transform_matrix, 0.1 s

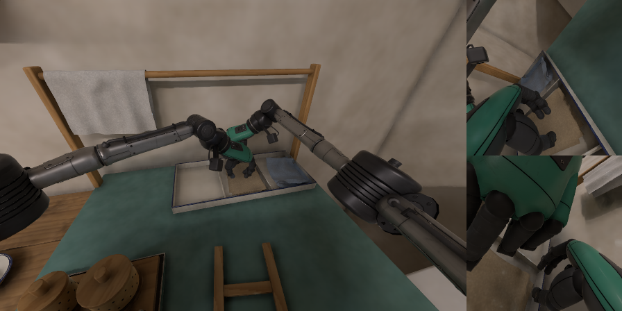R 687 -63 77, 26 12 -96, -5 99 11, 29, tips 15 25 125, 23 69 126, 6 69 125, -10 40 66, -22 39 59. L 569 -77 77, 24 1 -97, -14 99 -3, 28, tips 15 -25 124, 23 -68 125, 6 -68 125, -10 -40 66, -21 -39 60. Base. Head -6 26. Camera 149 -12 425, 83 -9 -54, -10 -100 1
right matrix: -0.964 -0.047 0.263 0.687 -0.016 0.993 0.118 -0.063 -0.267 0.110 -0.957 0.077; gripper: 0.029; thumb: 0.015 0.025 0.125; index: 0.023 0.069 0.126; middle: 0.006 0.069 0.125; ring: -0.010 0.040 0.066; little: -0.022 0.039 0.059
left matrix: -0.959 -0.145 0.243 0.569 -0.147 0.989 0.008 -0.077 -0.241 -0.028 -0.970 0.077; gripper: 0.028; thumb: 0.015 -0.025 0.124; index: 0.023 -0.068 0.125; middle: 0.006 -0.068 0.125; ring: -0.010 -0.040 0.066; little: -0.021 -0.039 0.060
base: 0.000 0.000 0.000
head: -0.098 0.449

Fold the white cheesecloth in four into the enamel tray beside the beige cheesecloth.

right matrix: -0.963 -0.048 0.263 0.686 -0.017 0.993 0.118 -0.060 -0.267 0.110 -0.957 0.078; index: 0.023 0.068 0.126; little: -0.021 0.039 0.059
left matrix: -0.959 -0.146 0.244 0.568 -0.150 0.989 0.003 -0.074 -0.241 -0.034 -0.970 0.078; middle: 0.006 -0.069 0.126
